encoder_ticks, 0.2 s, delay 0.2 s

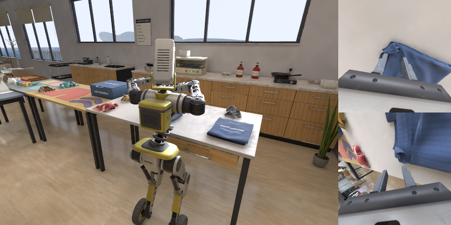R joints 101 -18 -99 81 -89 41 107, 314 305 942, 5 63 -78, -5 -77 -63, 39. L joints 97 45 -91 76 -90 96 26, 531 305 945, 1 6 -100, -7 -100 -6, 39. Torso joints 350. Base. Camera -893 -486 1448, 84 40 -37, 43 -90 1
3194,1841,921,2973,1035,2519,3269,39,3146,2563,1011,2908,1028,3141,2343,39,350,0,0,2048

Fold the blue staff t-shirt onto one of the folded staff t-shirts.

3286,1927,979,3062,1170,2720,3232,52,3171,2475,1049,2921,1079,3177,2452,51,350,0,0,2048
